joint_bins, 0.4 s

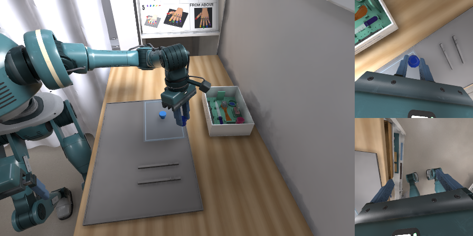R joints 88 5 -78 89 -92 102 -96, 413 54 91, 0 0 -100, 0 -100 0, 110. L joints -15 74 40 107 76 -108 29, 350 532 102, 18 7 -98, 40 -91 1, 28. Torso joints 268. Base. Camera 737 307 565, -62 33 -72, 46 89 1

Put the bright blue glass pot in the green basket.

128 128 128 128 128 128 128 255 120 125 150 75 98 130 114 53 128 128 128 128
